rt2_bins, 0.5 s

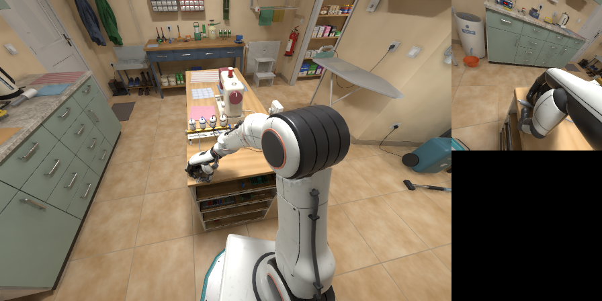R 418 373 -3, -25 5 -97, 21 98 0, 11, tips 24 43 154, 25 90 156, 8 61 105, -14 57 94, -31 55 84. Camera 20 170 686, 67 10 -74, 16 -99 0

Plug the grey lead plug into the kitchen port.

0 128 128 129 128 128 128 247 128 132 128 128 124 128 128 128 128 128 128 128 128 128 128
